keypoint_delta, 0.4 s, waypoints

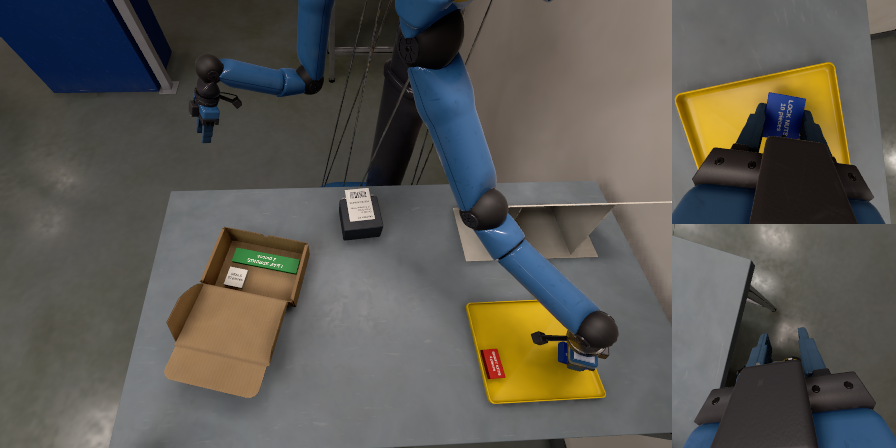R -419 765 722, -36 91 -20, -49 0 87, 40. L 624 845 65, 41 90 -15, -33 0 -94, 49. Base. Camera 894, 1 89 46, 100 -2 0

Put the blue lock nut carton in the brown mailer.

R500500500499500501500500501 L377464541479499494498499463 B500500500
